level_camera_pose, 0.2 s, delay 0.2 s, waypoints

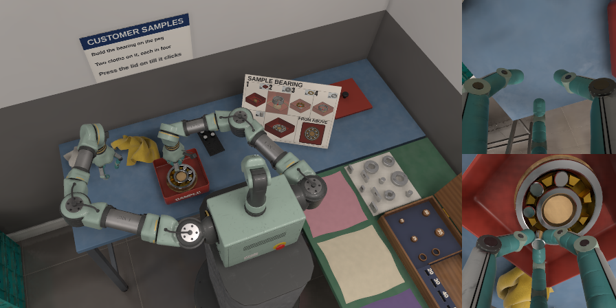R -228 1489 895, 0 100 1, -76 1 -65, 13, tips 0 -15 146, 12 7 145, -13 7 146. L -485 1394 815, 0 100 0, 89 0 46, 45, tips 0 30 147, 27 -15 146, -26 -15 147. Base. Camera 1560, 0 84 54, 100 -1 0
R443872474500600501424501435013t500500500i500500500m500500500 L379849454500600500589500546045t500500500i500500500m500500500 B500500500

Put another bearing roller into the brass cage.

R443875474500600500425500434000t500507497i492495496m509494495 L379849454500600500589500546044
